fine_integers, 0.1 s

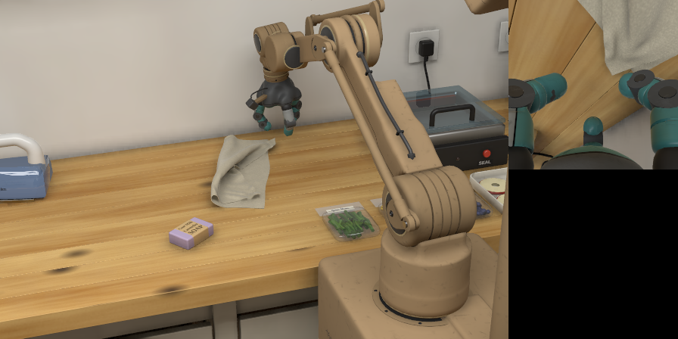R 71 -733 67, -10 -3 -99, 9 -100 2, 56, tips 0 -38 119, 33 19 120, -33 19 119. Camera 590 1119 885, -21 -87 -44, -97 25 -4
7084,-73255,6734,31126,1346,-1535,5557,0,-3832,11928,3289,1899,12012,-3314,1913,11925

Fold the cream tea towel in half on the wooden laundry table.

6540,-73363,5588,31034,1341,-1929,5604,0,-3850,11923,3308,1882,12007,-3398,1990,11900
